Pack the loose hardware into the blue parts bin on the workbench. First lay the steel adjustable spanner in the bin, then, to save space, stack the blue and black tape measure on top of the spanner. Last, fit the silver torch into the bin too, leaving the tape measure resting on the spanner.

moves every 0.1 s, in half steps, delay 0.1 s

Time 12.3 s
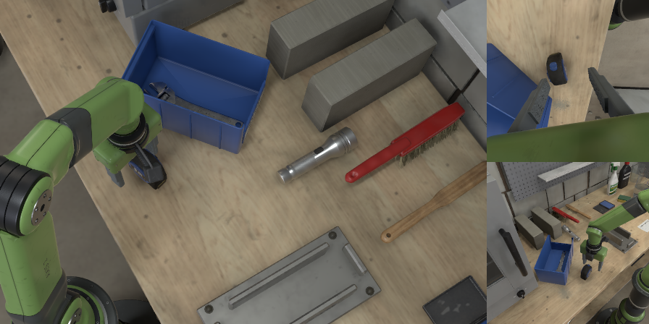C568 R471775363500600499434499425070

R506514513
hold
R500500500
hold
R501504502502502499495
R504520507
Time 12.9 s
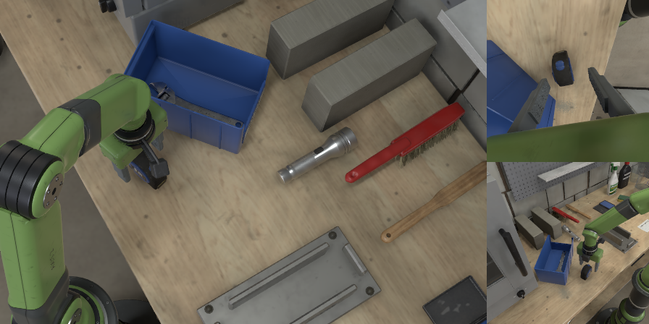C568 R472777365501600500434500425070

R507540510501502502494
R507550510
R504548507
R503540503
R500530500
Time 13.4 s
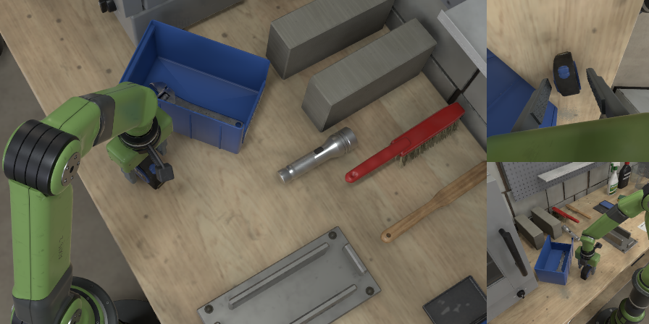C568 R473788367500600500433500426064

R500514500
R500504500
hold
R500500500500500500460
R500500500500500500460
R500500500500500500460
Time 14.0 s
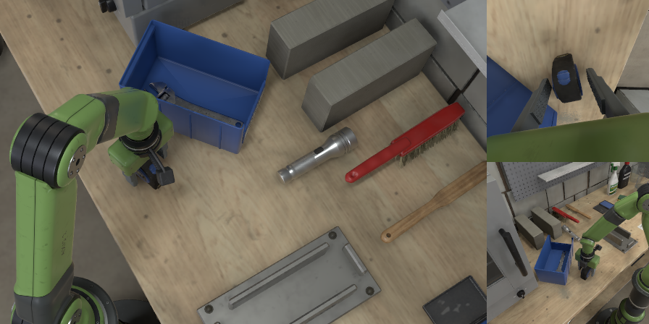C568 R473790367500600500433500426061

R500500500500500500460
R500500500500500500460
R500500500500500500464
hold
hold
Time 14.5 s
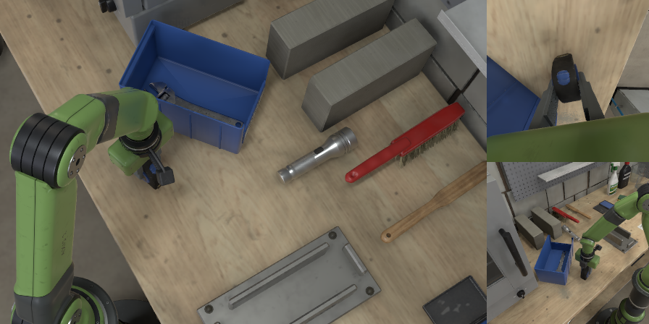C568 R473790367500600500433500426031

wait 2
R500478500
R501454502
R502424508500496500500
R503404516500490500500
R504392528500484500500
R506396540500480500500
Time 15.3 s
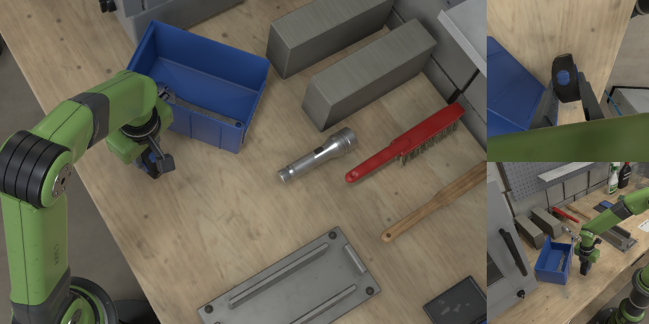C568 R473774369500600500437500423031

R510404558500478500500
R512416572500478500500
R515438588500478500500
R518460599502480499500
R519492601502480499500
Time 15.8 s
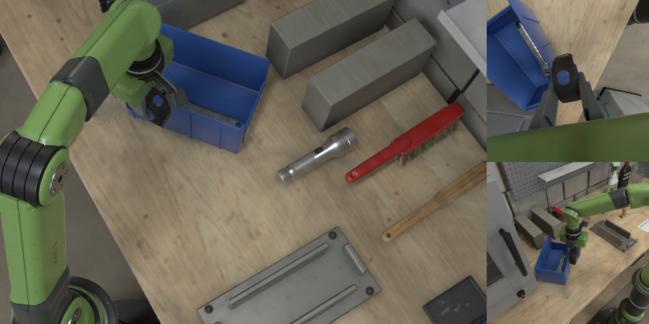C568 R476752387500600500453499412031

R516518591502482499500
R511532568500486500500
R509530541502490499500
R504518520502494499500
hold
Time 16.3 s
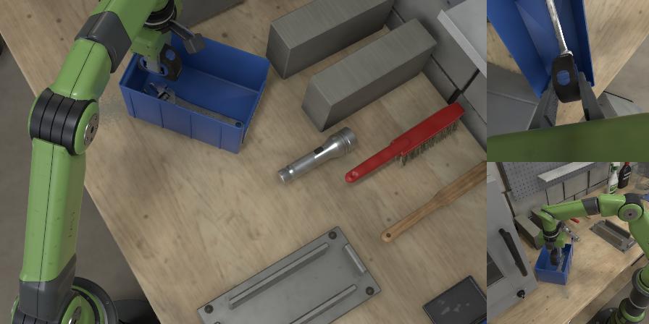C568 R479757405500600500465500406031

hold
hold
R500518500
R502540499500498500500
R502560499
R502568499
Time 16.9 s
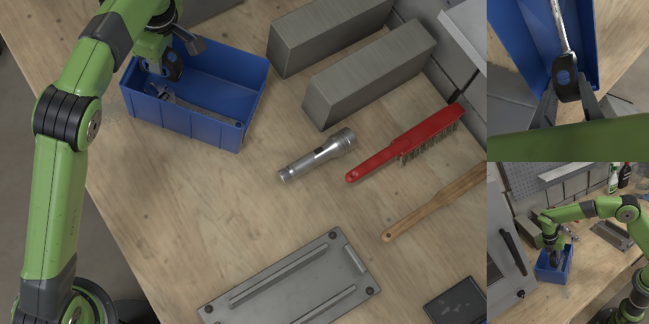C568 R479763405500600500466500406031

R499574498
R499572498
R500558500
R500546500
R500534500
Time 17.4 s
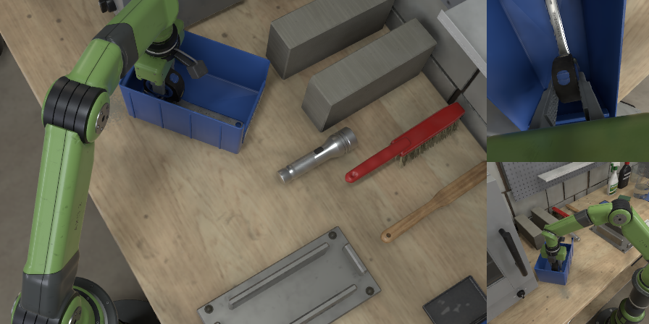C568 R480781405500600500466500406031

R500524500
R500512500
R500504500500500500518
R500500500
hold
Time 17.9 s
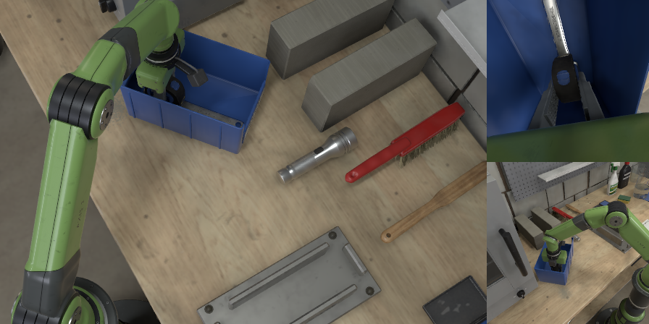C568 R479786405500600500466500406031

hold
hold
hold
hold
hold
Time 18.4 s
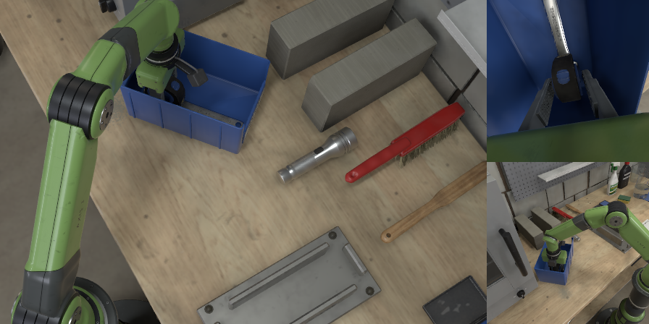C568 R479786405500600500466500406049

R500478500
R502454499
R508426498500496500500
R519410492500494500503
R538408482500486500500
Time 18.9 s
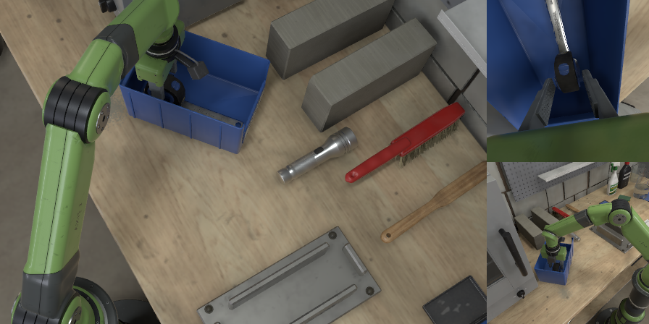C568 R481774405500600500468500405049

R561418473500478500504
R581438464500470500500
R592460459498468501500
R599482455498466501500
R602498456500466500503
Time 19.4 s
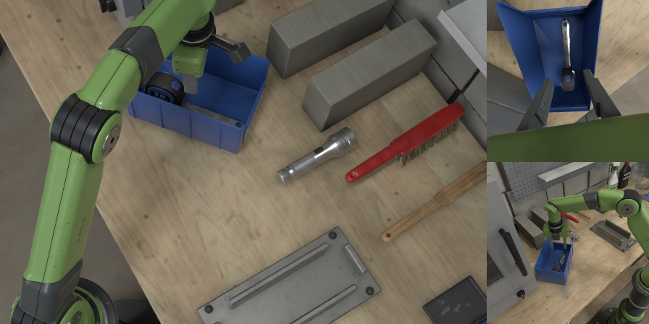C568 R499758396500600500490500401054

R602512456499464498500
R602522456499464498500
R599532455499464498500
R598540457499466498503
R594550458499466498500
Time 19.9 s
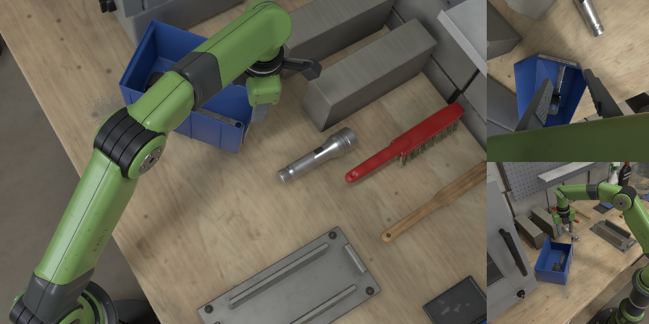C568 R525762385500600500521500402059

R591556461500466500500
R583560464500466500500
R572562467499470498500
R554554477499476498500
R533538486500484500500
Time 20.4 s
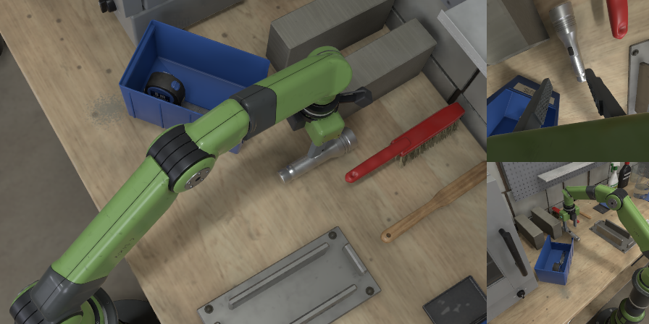C568 R547777375500600500548500412060

R517518493500492500500
R506506498
hold
hold
hold
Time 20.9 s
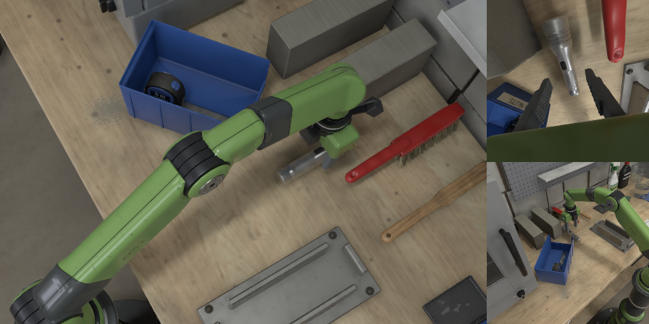C568 R550781374500600500553500415060

hold
R497516499500500500497
R497532499499500498494
R497548499
R497552499
R497546499
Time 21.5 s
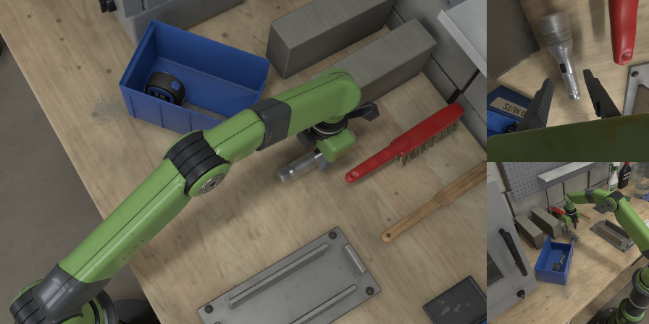C568 R549788374500600500553499415054

R497532499
R500524500
R500520500
hold
R500504500
